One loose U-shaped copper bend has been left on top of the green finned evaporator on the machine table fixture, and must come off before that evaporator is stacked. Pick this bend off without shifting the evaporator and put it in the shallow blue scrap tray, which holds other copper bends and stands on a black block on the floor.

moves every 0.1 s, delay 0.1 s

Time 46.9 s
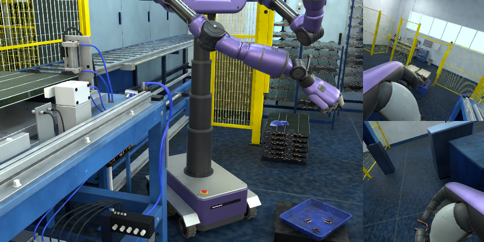C517 R700626739530569566577523440013t529555696i530608698m511579610r482575598l461573589e534529723 L611465661425552460462516591168t526518716i537318718m507317719r478316713l451319680e681529792

Rm500499504r500499503l502499503
Rl501499502
hold
hold
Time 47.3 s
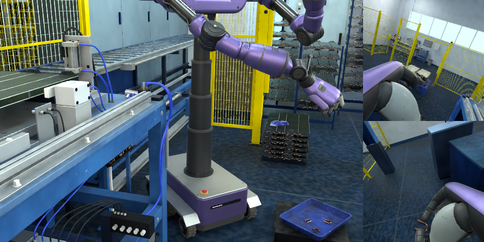C517 R700626739530569566577523440012t529555696i530608698m511578614r482574601l462572592e535529723 L611465661425552460462516591168t526518716i537318718m507317719r478316713l451319680e681529792

R497498501m500499501r500499501l501500501
R497500501 L499502501
R497503502e510504510 L499506501e499506498
R498506502i500497499e509508508 L499509502e499510497
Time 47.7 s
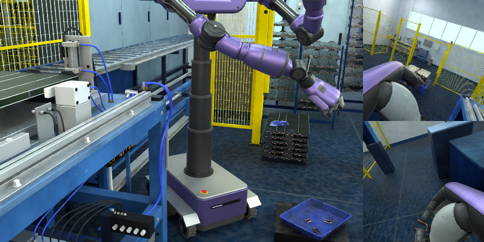C517 R700627739530569566577523440012t529555696i530608698m511577615r482573603l462571593e535529724 L611466661425553460462516591168t526518716i537318718m507317719r478316713l451319680e681529793

R497510501e509511508 L499512501e499513497
R497511501r500501499l501500499e509513509 L499513501e498515497
R497515501t500503499l501500500e509516510 L499517502e498518498
R497518502e510518511 L499520502e498521499
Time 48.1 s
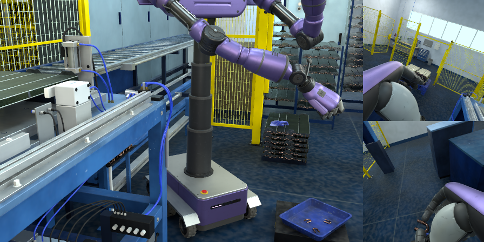C517 R700633739530569566577524440012t529555696i530608698m511577615r483574602l462571593e535534723 L611472661425553460462516591168t526518716i537318718m507317719r478316713l451319680e681535793

R497521502e511519513 L499523501e498522500
R498520502t501504499e511519514 L499523501e498522500
R497518501i501496498m500501499r500500499l501501499e510519512 L499521501e498521499
R497516501t501505498m500501497r500501498l500501498e508518509 L499518502e499519498
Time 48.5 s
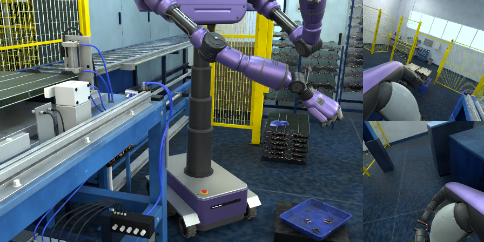C517 R700644739530569566577524441011t529555696i530608698m511577615r483574602l462571593e536543724 L611483661425552460462516591168t526518716i537318718m507317719r478316713l451319680e681545793

R497516501t501504499r499501497e508518508 L499518501e499518497
R497516501t500503499i500498500m500500499r499500499e508519509 L499518501e499519497
R497514501m500500502r500499501l501499501e508518508 L499517501e499518496
R497515501i500498499r500499502l501499502e508518509 L499518502e499519497
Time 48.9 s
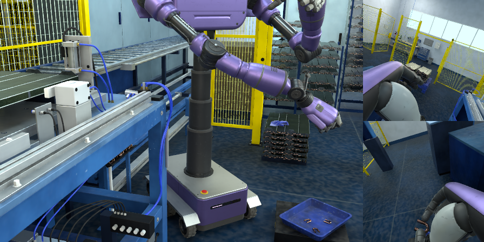C517 R700651739530569566577524440012t529555696i530608697m511578612r482575600l461572591e536552723 L611491661425552460462516591168t526518716i537318718m507317719r478316713l451319680e681554793

R498515501m500500502e508519509 L499518502e499519497
R497517502e508520509 L499519501e499520497
R497516502e508519508 L499518501e499519497
R497516502e508519509 L499518501e499519497
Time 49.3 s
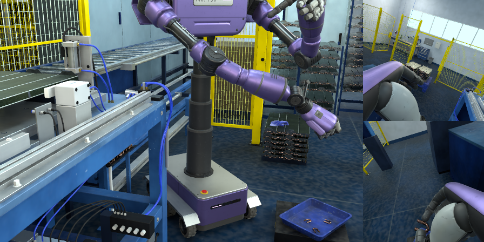C517 R700661739530569566577524440012t529555696i530608697m511578615r482574602l462571593e536560722 L611501661425553460462516591168t526518716i537318718m507317719r478316713l451319680e681563793

R497515502e508519509 L499517501e499519497
R498516502e508519509 L499518501e499519497
R498516502e507520508 L499518501e499520497
R497516502e506521507 L499519502e499520497
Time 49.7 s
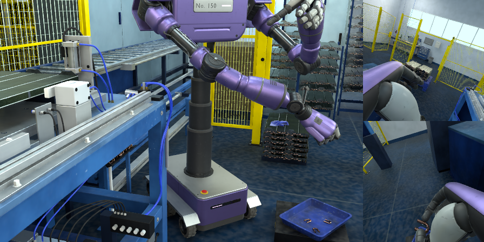C517 R700670739530569566577523440012t529555696i530608697m511578615r482574602l462571593e536568722 L611509661425553460462516591168t526518716i537318718m507317719r478316713l451319680e682571793

R497516501e506520507 L499518502e499520497
R497516501e507520507 L499518501e499520497
R497516501e507520507 L499519501e499520497
R498516501e507521507 L499519501e499520497
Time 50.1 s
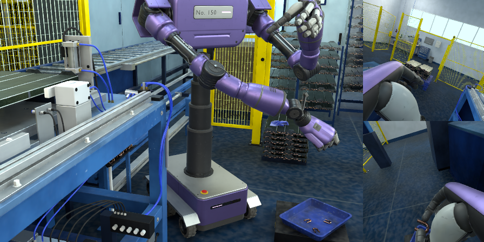C517 R700678739530569566577524440012t529555696i530608697m511578615r482574602l462571593e536577720 L612518661425553460462516591168t526518716i537318718m507317719r478316713l451319680e682580792

R498518502e507522508 L499520501e499521497
R497518502e506522507 L499519501e499521497
R497517502e505522506 L499518501e499520497
R497515502e505521506 L499517501e500520497
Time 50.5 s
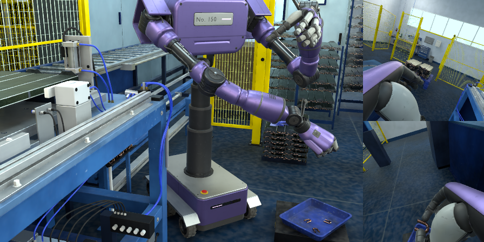C517 R700688739530569566577523440012t529555696i530608697m511578615r482574602l462571593e536586719 L612527661425552460462516591168t526518716i537318718m507317719r478316713l451319680e682590792

R498515502e506521506 L499518501e500520497
R498517501e506521506 L499519501e499521497
R497517500e506522505 L499519501e499521497
R497517501e505522505 L499518501e499521497
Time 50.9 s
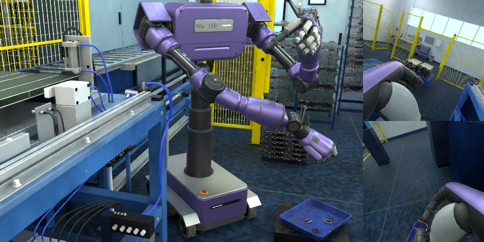C517 R700696739530569566577524440012t529555696i530608697m511578615r482574602l462571593e536595717 L611536661425553460462516591168t526518716i537318718m507317719r478316713l451319680e682598791

R498516501e505521505 L499517501e500520496
R498516502501500500500e505522505 L499518501e500520496
R498518502e505523505 L499520501e500522497
R497519501e504524504 L499520502e500523497
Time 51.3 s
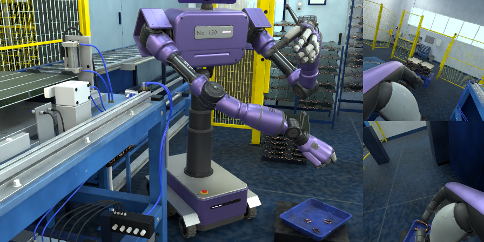C517 R700705739530568566577524440012t529555696i530608697m511578615r482574602l462571593e536604716 L612544660425553460462516591168t526518716i537318718m507317719r478316713l451319680e683607790

R498518502e504524503 L499519502e499523497
R498517501e504523503 L499519501e499522496
R498517502e504523503 L499520501e500522497
R498517501e504523503 L499519501e500522497
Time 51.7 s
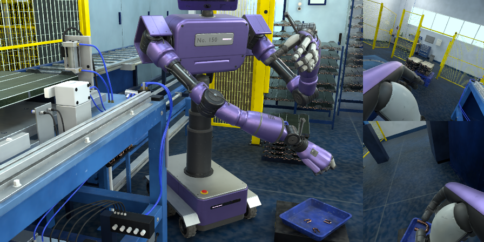C517 R700714739530568566576524440012t529555696i530608697m511578615r482574602l462571593e536613713 L611554661425553460462516591168t526518716i537318718m507317719r478316713l451319680e683617789

R499517501e504523503 L499518501e500522497
R498516501e504523501 L499516501e500521495
R498514502e502522498 L499514501e501520494
R498510501t501504498e502519498 L499511501e501516494
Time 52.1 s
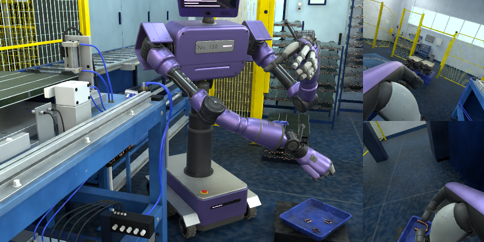C517 R700723739530568566576524440012t529555696i530608697m511578615r482574602l462571593e536622710 L612562661425552460462516591168t526518716i537318718m507317719r478316713l451319680e684627787

R498506500499500500500i500497499m500500499e503514502 L498507502e500512497
R498502501t502505498i501496499m500500498r500501498l501501498e504509505 L498503502e499507499
R499499502t501503499i500498500l501501499
Rm500499500r500500499l501500500
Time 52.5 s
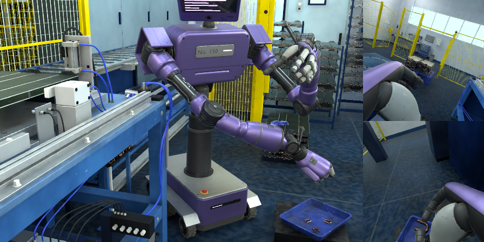C517 R700725739531569566576523440012t530555696i530608697m511578613r482574601l462572591e535627707 L611565661425552460462516591168t526518716i537318718m507317719r478316713l451319680e685632785

Rm500500502r500499501 L500500501
Rm500500502l501499501
hold
hold
R498500502 L499502501
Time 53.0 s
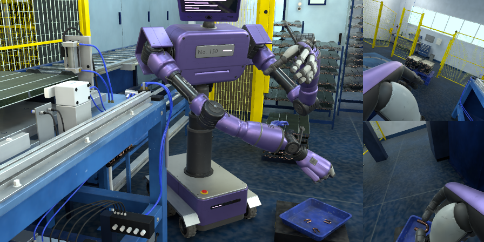C517 R700726739531569566577524440012t530555696i530608698m511578615r483573602l462571592e536627708 L611565661425552460462516591168t526518716i537318718m507317719r478316713l451319680e685632785

R497504502e504508505 L499506501e499508500
R497509502e504513503 L499510501e500513499
R497515502i500497499r500500501l501500501e503519502 L500515500e500518498
R498517502e504523502 L500518500e499522498
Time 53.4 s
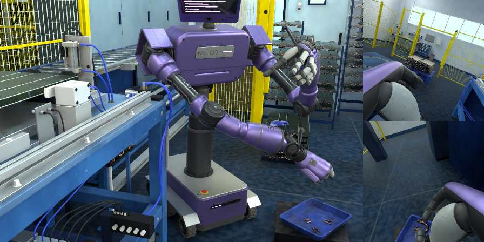C517 R700728739530569566576523440012t530555696i530608698m511578615r483573602l462571592e536629707 L611568661425553460462516591168t526518716i537318718m507317719r478316713l451319680e685634785

R498521503e504525503 L499522500e499526499
R498524502501500500500e505526505 L499525500500500501500e499528500
R498523502e504526504 L499524501e499527500
R498520502e503525502 L499521501e500525499
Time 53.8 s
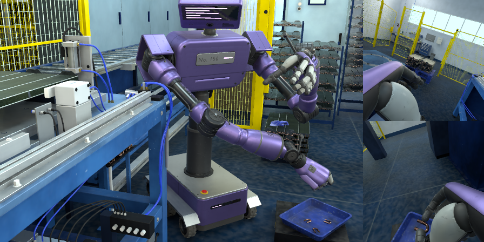C517 R700739739530569566576524440012t530555696i530608698m511578615r483573603l462571593e536638705 L611578660425553460462515591168t526518716i537318718m507317719r478316713l451319680e685645785

R498519502i501496498r500500499e503524501 L499519501e500523497
R498517502i500497499l501501499e503524500 L500518501e500522496
R498518502l501501500e503524500 L500520501e500523496
R498519502e503525500 L499520500e500524497
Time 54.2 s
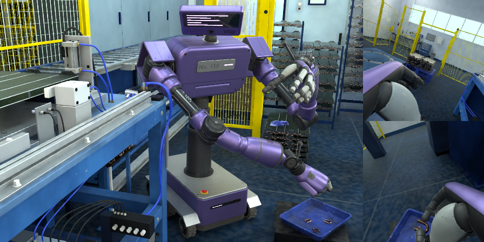C517 R700748740530568566576524440012t530555696i530608698m511578615r483573602l462571593e537648703 L612588660425552460462515591168t526518716i537318718m507317719r478316713l451319680e686655783

R498519503e503526500 L499519500e501523496
R498519502e503526500 L499519501e501524496
R498520501e503525500 L499521501e500525497
R498520501t500504499m500500499e503525499 L499520501e500524496
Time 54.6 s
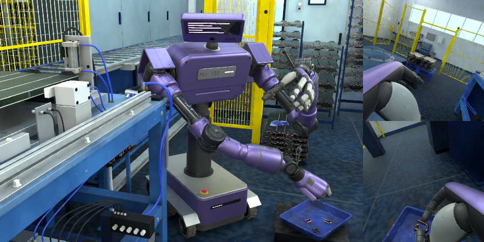C517 R700758740531568566576524440012t530555696i530608698m511578615r483573602l462572593e537658700 L612597660425552460462515591168t526518716i537318718m507317719r478316713l451319680e687665782

R498520502t500503499e502526499 L500520501501501500500e500524496
R498518502e502525499 L499518501e500523496
R498516502m500500501e502524498 L499517501e500523496
R498518502r499500500e503524498 L499518501e501524497
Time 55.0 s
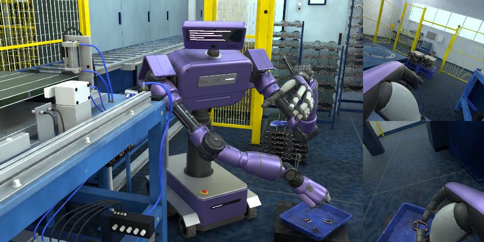C517 R700767740531568566576524440012t529555696i530608698m511578614r483573602l462572593e537668698 L612607660425553460462515591168t526518716i537318718m507317719r478316713l451319680e687675779

R499519502e503525499 L499519500e501525498
R499519502t501504499m500500499r500500499l500500499e503525499 L500520500e500526498
R498518501t501503499e503524498 L499518501e500525497
R499517501m500499500l501500500e502524498 L499517501e501524497
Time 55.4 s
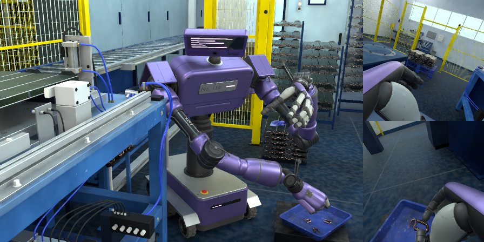C517 R700776740530569566576524440012t529555696i530608698m511578615r482573602l462572593e536678695 L612616660425553460462515591168t526518716i537318718m507317719r478316713l451319680e688684777

R499517501m500500501r500500501e503524498 L499517501e501524497
R499518501t500503499e503524498 L499518501e501525498
R499518501e503524498 L499518501e501525498
R499517501r499500499e502524497 L499517501e501525497
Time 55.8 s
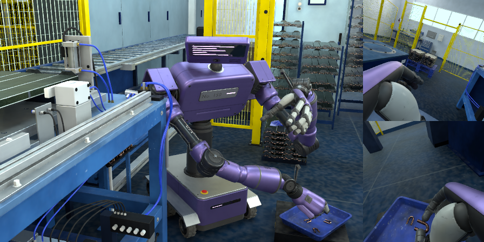C517 R700783740531569566576524440012t529555696i530608698m511577615r483573602l462572593e536689692 L612623660425553460462515591168t526518716i537318718m507317719r478316713l451319680e689694774

R499514500e502523496 L499514501499500500500e501523495
R499512500e502522494 L499511502e502521493
R500508501500500500500t501504499i501496498m500500499r500501499e502517496 L499507502e502516494
R500503500i501495498m500501497r500501498l500501498e503508500 Le501509499
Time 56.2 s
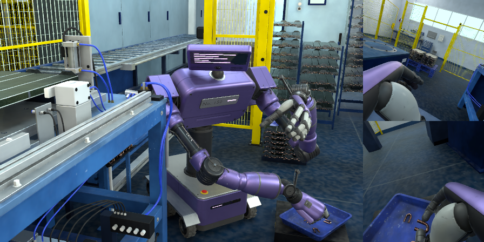C517 R700791739531569566576524440012t529555696i530608698m511578615r482573602l462572593e536699689 L612631661425552459461515591168t526518716i537318718m507317719r478316713l451319680e690703771

R500497501t501506498m500501496r500502497e504500502 L498497501
Rt501505498r500501497l500501498
R498502502499500500500m500500498r500501498l501501498
Rt500504499i500497499
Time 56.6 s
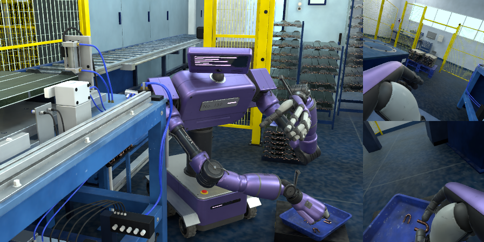C517 R700791739531569566576524440012t529555696i530607697m511579611r482575599l461573590e536700688 L611631661425552460462516591168t526518716i537318718m507317719r478316713l451319680e690703769

Rt500503499i500498499m500500501r500500501l501499501
R500500502499499500500m500499503r500499502l501498502
R500501503496498500500m500499503r500499503l501499503e505502507
R501502504493496499500m500499503l501499502e504506511
